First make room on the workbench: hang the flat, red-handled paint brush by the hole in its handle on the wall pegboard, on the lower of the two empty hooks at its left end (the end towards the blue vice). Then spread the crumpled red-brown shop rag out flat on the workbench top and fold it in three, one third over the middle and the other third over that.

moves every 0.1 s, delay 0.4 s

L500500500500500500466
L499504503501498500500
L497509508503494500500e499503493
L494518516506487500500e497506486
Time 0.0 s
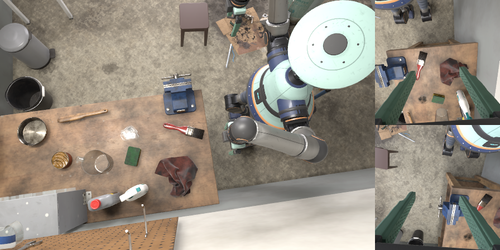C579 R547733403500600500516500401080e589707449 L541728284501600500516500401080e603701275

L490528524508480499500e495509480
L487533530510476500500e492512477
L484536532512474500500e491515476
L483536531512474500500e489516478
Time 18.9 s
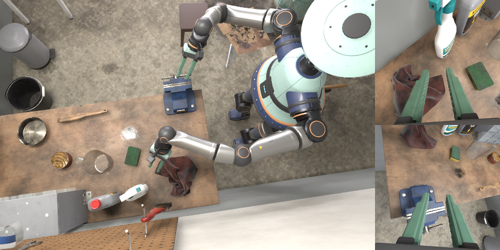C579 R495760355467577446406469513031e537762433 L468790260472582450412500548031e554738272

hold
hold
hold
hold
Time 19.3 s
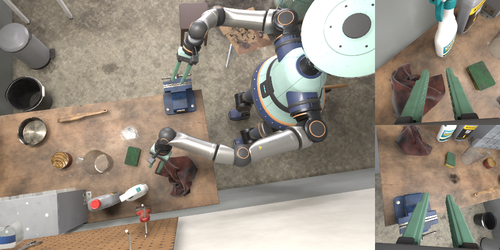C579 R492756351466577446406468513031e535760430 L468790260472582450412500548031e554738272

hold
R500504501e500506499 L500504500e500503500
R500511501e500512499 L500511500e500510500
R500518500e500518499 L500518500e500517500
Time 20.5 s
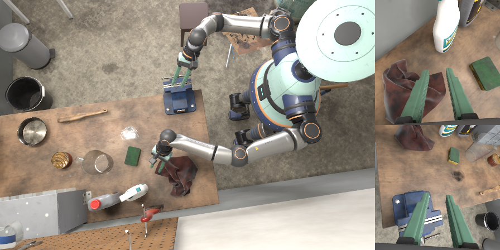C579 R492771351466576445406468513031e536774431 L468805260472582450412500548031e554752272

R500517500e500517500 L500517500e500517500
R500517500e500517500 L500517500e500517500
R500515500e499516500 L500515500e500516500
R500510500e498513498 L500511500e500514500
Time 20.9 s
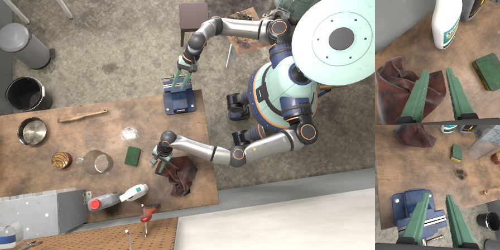C579 R492778351466577445406468513031e536782431 L468812260472582450412500548031e554759272

hold
R500500500
hold
hold
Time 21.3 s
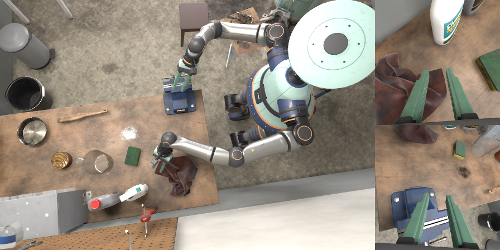C579 R492785351466577445406468513031e536789430 L468819260472582450412500548031e554766272

L500501500
hold
hold
hold
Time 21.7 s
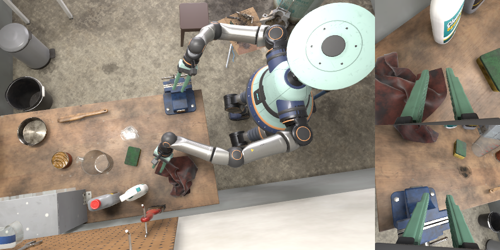C579 R492785351466576445406468513031e536789430 L468819260472582450412500548031e554766272

hold
hold
hold
hold
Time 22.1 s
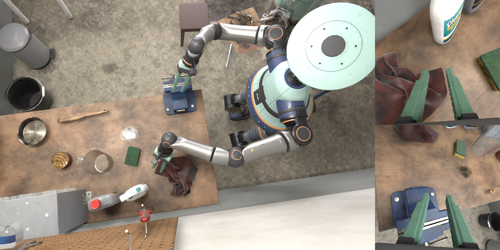C579 R492785351466577445406468513031e536789430 L468819260472582450412500548031e554766272

hold
hold
hold
hold
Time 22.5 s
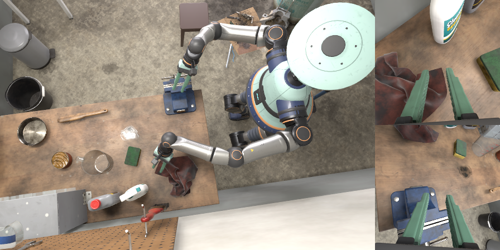C579 R492785351466577445406468513031e536789430 L468819260472582450412500548031e554766272

hold
hold
hold
hold
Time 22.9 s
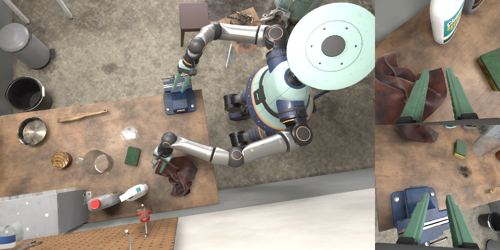C579 R492785351466577445406468513031e536789430 L468819260472582450412500548031e554766272

hold
hold
hold
hold
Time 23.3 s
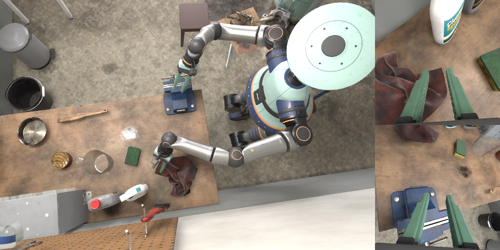C579 R492785351466577445406468513031e536789430 L468819260472582450412500548031e554766272

hold
hold
hold
hold
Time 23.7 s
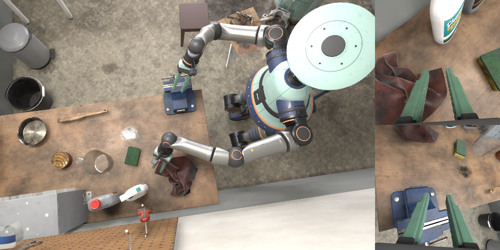C579 R492785351466577445406468513031e536789430 L468819260472582450412500548031e554766272

hold
hold
hold
hold
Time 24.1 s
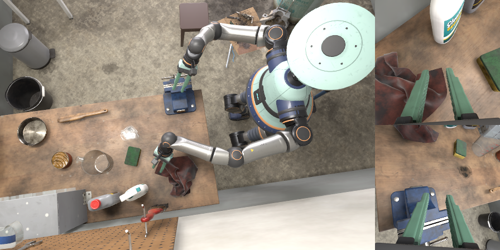C579 R492785351466577445406468513031e536789430 L468819260472582450412500548031e554766272

hold
hold
hold
hold
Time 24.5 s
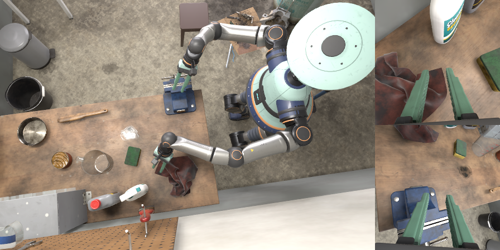C579 R492785351466577445406468513031e536789430 L468819260472582450412500548031e554766272

hold
hold
hold
hold
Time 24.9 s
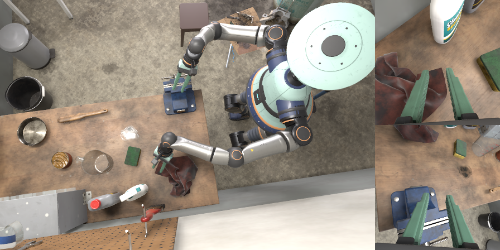C579 R492785351466577445406468513031e536789430 L468819260472582450412500548031e554766272

hold
hold
hold
hold
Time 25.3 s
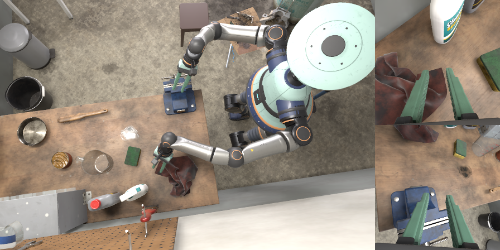C579 R492785351466577445406468513031e536789430 L468819260472582450412500548031e554766272

hold
hold
hold
hold
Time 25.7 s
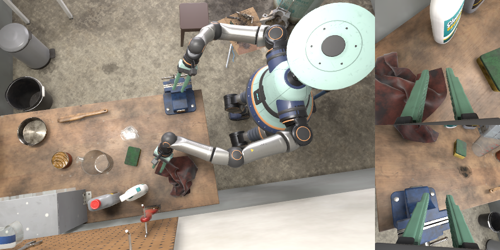C579 R492785351466577445406468513031e536789430 L468819260472582450412500548031e554766272

hold
hold
hold
L500507500500501500500
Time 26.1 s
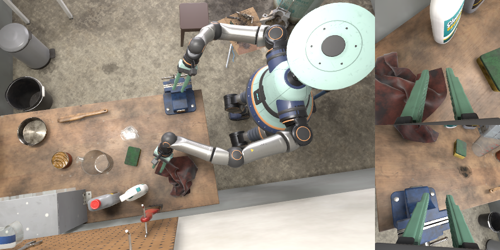C579 R492785351466577445406468513031e536789430 L468819260472582450412500548031e554766272

L499515499
L499525497500501500500
L499532498500502500500
L499530498
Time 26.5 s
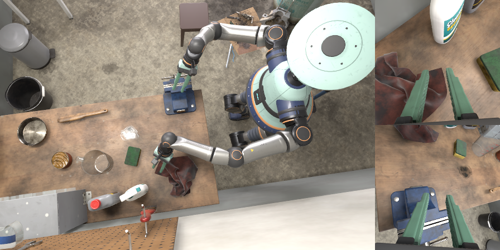C579 R492785351466577445406468513031e536789430 L468819260472582450412500548031e554767272

L499523499
L500518500
L500514500500500500469
L500509500
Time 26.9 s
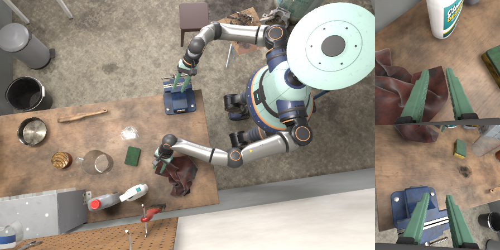C579 R492785351466577445406468513031e536789430 L468831259471582451414500550031e554773272

L500506501
hold
L501507500
hold
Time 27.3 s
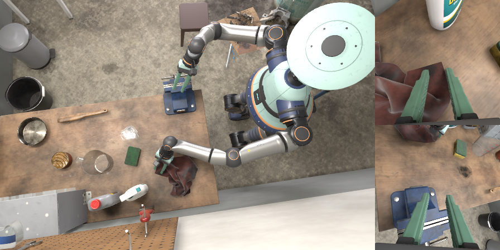C579 R492785351466577445406468513031e536789430 L468837259471582450414500550022e553776273

hold
hold
hold
hold
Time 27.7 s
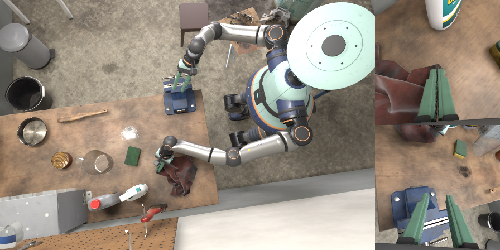C579 R492785351466576445406468513031e536789430 L467837259470581450414500550002e553776273

hold
hold
hold
L499503502501504497500
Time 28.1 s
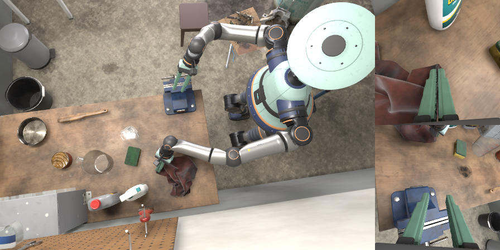C579 R492785351466576445406468513031e536789430 L467837259470581450414499550002e553776273

L497499506502509495500
L494493513503516494500
L491486519502522493500
L490486523500525493500
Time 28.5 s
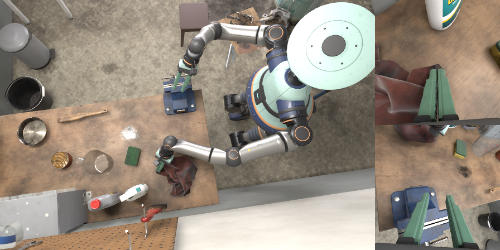C579 R492785351466576445406468513031e536789430 L467837259470581450414500551002e553776273

L489489526498527493500
L489492528497528493500
L490493531496528494500
L492495533495527495500
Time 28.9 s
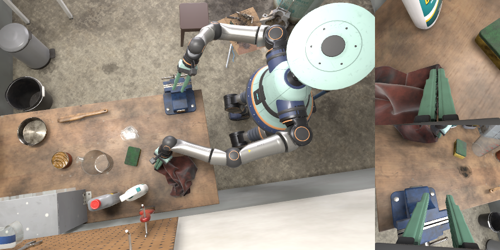C579 R492785351466577445406468513031e536789430 L464834265467586461431506572002e553773273

L495497535494527495500
L499501537492527494500
L503504538492525492500
L510507538494523490500
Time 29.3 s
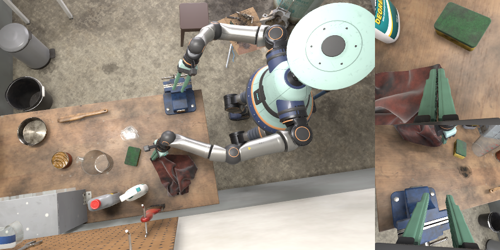C579 R492785351466577445406468513031e536789430 L460830278461588471466515593002e552772277

L515510535497520490500
L518511527503516492500
L518511520509513494500
L517509512513510496500
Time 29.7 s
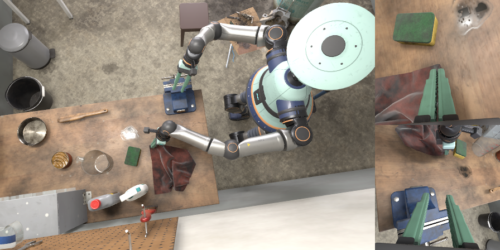C579 R492785351466577445406468513031e536789430 L460831294461589477506527596002e550772283

L514506508515508497527
L511504506514505499500
L509503504511504499500
L505502502507502499500
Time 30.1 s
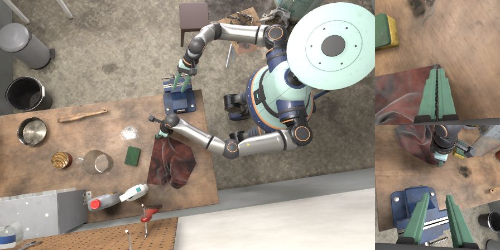C579 R492785351466577445406468513031e536789430 L468836305466594492531519593002e552773276

hold
L500501502
L500499504
L501496507
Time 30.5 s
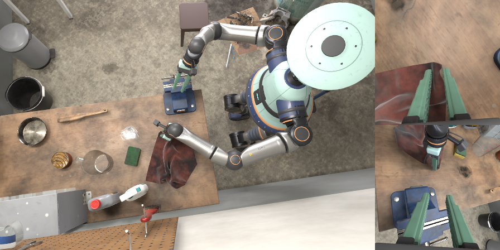C579 R492785351466577445406468513031e536789430 L473837308468594512538501593028e555776268

L501492510
L501484507500499500500
L501476502501497499500
L503474490503491498500
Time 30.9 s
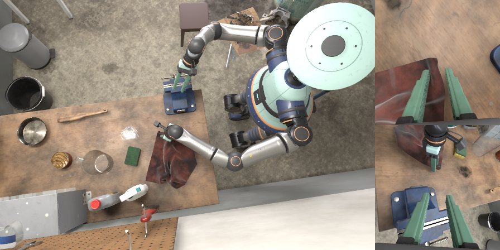C579 R492785351466577445406468513031e536789430 L473837309469594513538500593029e555776269

L505477477505484497500
L506480466506478496500
R500501499 L507484462507475495500
R497503494500501499500 L507484460507473494500
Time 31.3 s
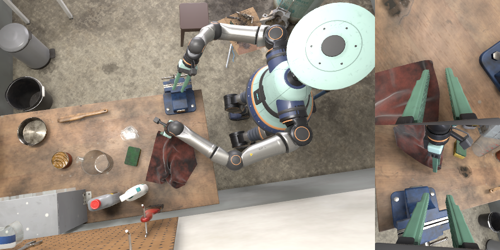C579 R492785351466577445406468513031e536789430 L473829311469594513534498594029e555772268

R493505486499503498500 L507485459507473494500
R487510474497505496500 L507486459507473495500
R483515466497507495500 L507489460505473495500
R481520461496508494500 L507494463501473496500
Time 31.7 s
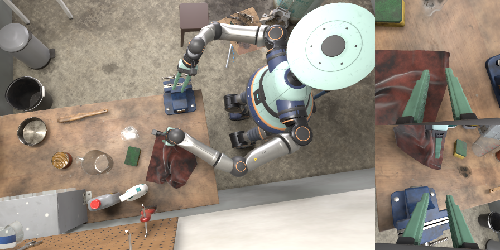C579 R492786351466577445406468513031e535789429 L476821296471595511501488599029e559768260

R480523460496509494500 L506499465497473497500
R480527461496509493500 L506504466493473498500
R481528462495509494500 L506506467492473498500
R482531463495509494500 L507507468492473498500
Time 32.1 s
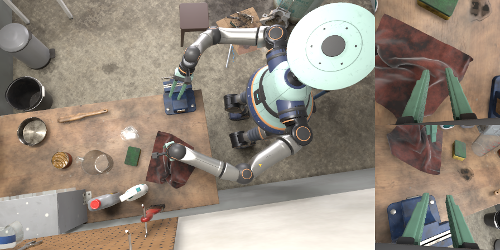C579 R486791339467577445406475522031e534789418 L479815279474596508460482590029e563765254

R482533465496509494500 L507506468491473499500
R483534467496508494500 L507506470491474499500
R485532471496508495500 L507506472493476498500
R489525479497506496500 L506504479495482498500
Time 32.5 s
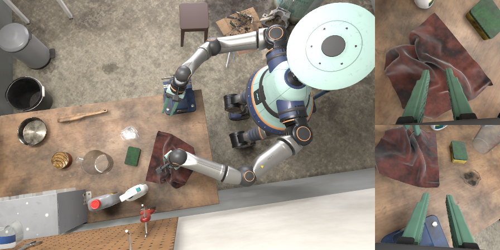C579 R477802322468577445408487536031e534791404 L482817264478597489427491567029e564764253

R493516487498504498500 L504503487496488499500
R497507494499502499500
R499502498 L500500499
L500500499500500500500
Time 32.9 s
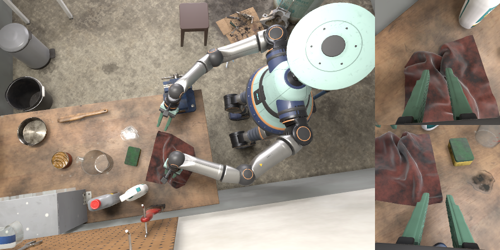C579 R470818307469577444412499547031e537790391 L485820250489595470406499534029e562765256

hold
L500500500
hold
hold
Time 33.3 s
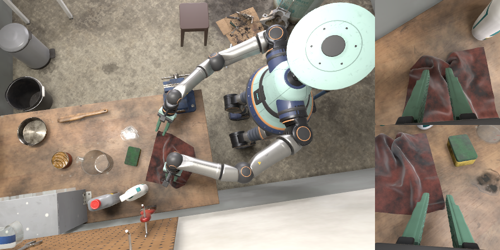C579 R469820306469577444413500549031e537790389 L485820249490594468404500529029e562765257

hold
hold
hold
hold
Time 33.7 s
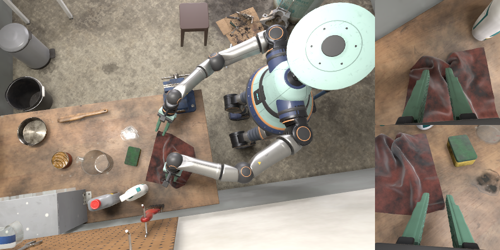C579 R469819306469577444413500549031e537790389 L485820249490594468404500529029e562765257

hold
hold
hold
R499502500 L494503500497502502500
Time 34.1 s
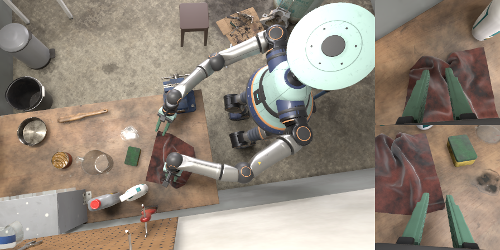C579 R469819306469577444413500549031e537790389 L485820249490594468404500529029e562765257

R499506499 L487506500492504504500
R498511498499501500500 L477510501487508506500
R497514497499502500500 L468513501483511509500
R496516497499502500500 L462515501480513510500
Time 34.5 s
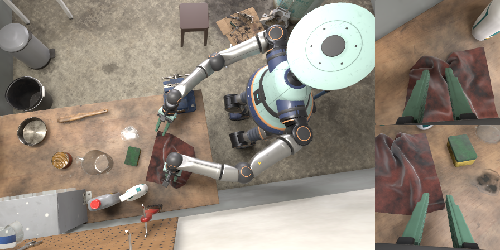C579 R469819306468577444413500549031e537790389 L485820249490594467404500530029e562765257

R496517497499502501500 L461516502478513511500
R496517498 L463516502479513511500
R497516498500501501500 L467515502482512510500
R498516499500501500500 L477514502487508507500
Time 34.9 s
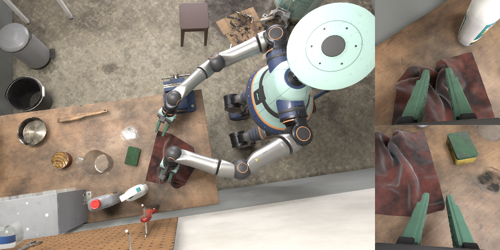C579 R468824305468576444414500551031e538792387 L474825249475583451409498542029e557769263

R499516499 L487514502493505504500
R499515500 L494514500497502503500
R500513500500500501470 L498513499499501501471
R500513501 L499509500
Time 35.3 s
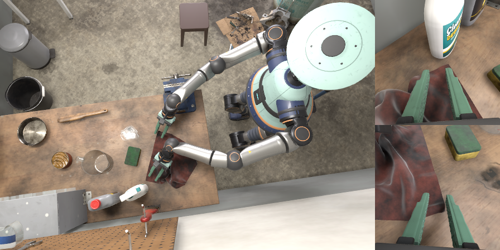C579 R467832304466576444415500552031e539794386 L459832250454562436419500558029e553777273

R499515502 L499507500500500500500
hold
hold
hold
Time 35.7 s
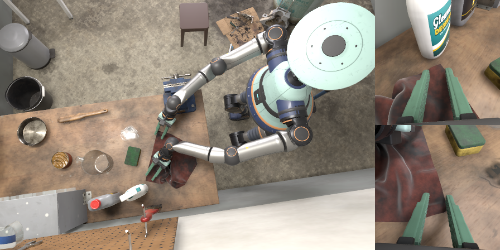C579 R467835303465574443415500552017e540795385 L457837250450558435421500561017e553781276

hold
hold
hold
hold
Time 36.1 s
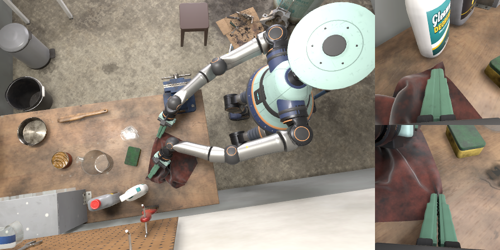C579 R466835303464573442415499552002e540795385 L457837250450557435421500561000e553781276

hold
hold
hold
hold
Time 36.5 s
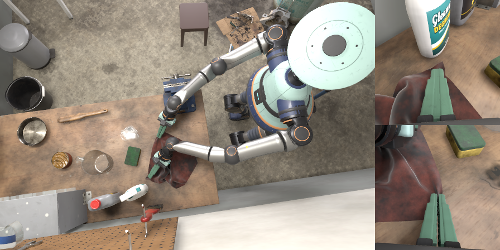C579 R466835303464573442415499552002e540795385 L457837250450557435421500561000e553781276

L499505499501500499530
hold
hold
hold
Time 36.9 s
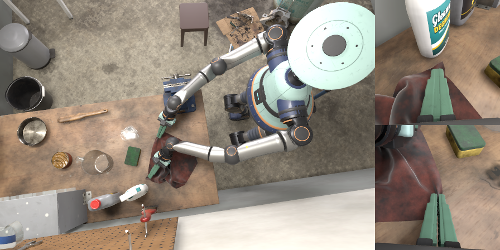C579 R466835303464573442415499552002e540795385 L457837250450557435421500561000e553781276

hold
hold
hold
hold
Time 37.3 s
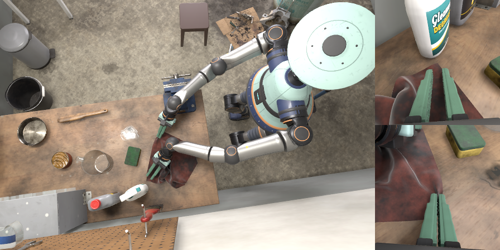C579 R466835303464573442415499552002e540795385 L457837250450557435421500561026e553781276

L500504500501500498500
R500513504 L500500500504503496500
R500510504 L499495500507505494500
R500507504 L499489499509507492500
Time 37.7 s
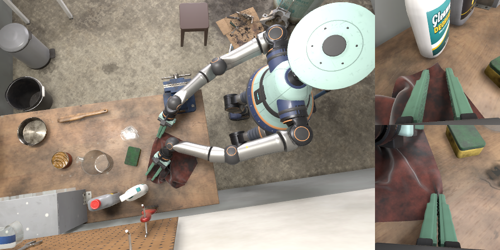C579 R466835303464573442415499552002e540795385 L457837250450557435421500561030e553781276

R500504504 L499485501510509490500
R500502503 L499486501509509492500
R500500502 L499490501506506495500
L500495501504503497500
